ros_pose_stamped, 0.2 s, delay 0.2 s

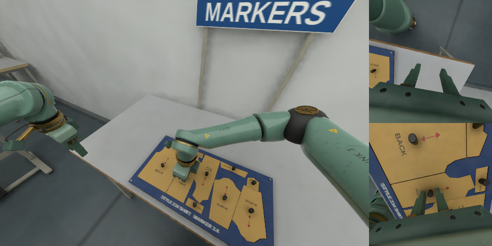R 392 -3 30, 0 0 -100, 90 -44 0, 24. L 423 381 157, 0 0 -100, 44 90 0, 49. Base. Camera 172 1 523, 73 1 -68, 1 -100 0
right_pose: {position: {x: 0.3925, y: -0.0031, z: 0.0295}, orientation: {x: -0.848, y: -0.530, z: 0.000, w: 0.001}}
right_gripper: {position: 0.0238}
left_pose: {position: {x: 0.4228, y: 0.3813, z: 0.1566}, orientation: {x: -0.224, y: -0.975, z: 0.001, w: 0.000}}
left_gripper: {position: 0.0487}
base: {forward: 0.0000, left: 0.0000, turn_left: 0.000}

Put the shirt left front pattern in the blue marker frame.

right_pose: {position: {x: 0.3923, y: -0.0038, z: 0.0624}, orientation: {x: -0.848, y: -0.530, z: -0.001, w: 0.001}}
left_pose: {position: {x: 0.4227, y: 0.3812, z: 0.1568}, orientation: {x: -0.224, y: -0.975, z: 0.000, w: 0.000}}
